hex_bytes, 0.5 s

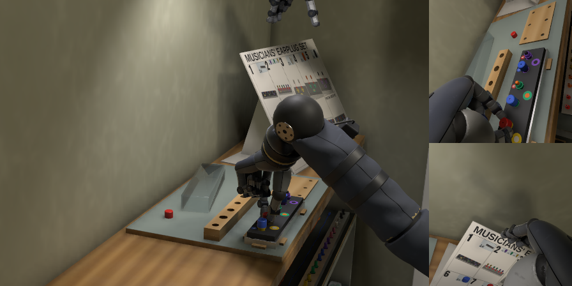R 174 101 1406, 0 100 0, -74 0 68, 96, tips 15 -12 123, 21 106 124, 4 106 125, -13 107 122, -28 104 102. L 100 395 1000, -2 100 5, 36 5 -93, 3, tips 15 -35 124, 16 -60 125, 7 -45 63, -10 -43 56, -22 -42 51. Camera 446, 1 27 96, 100 -3 0

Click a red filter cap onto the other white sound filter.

8008008008008008000008008008008008008008008008008008008008008008008037FE7FA800800800FFF800800800800800800800800800800800800800800800
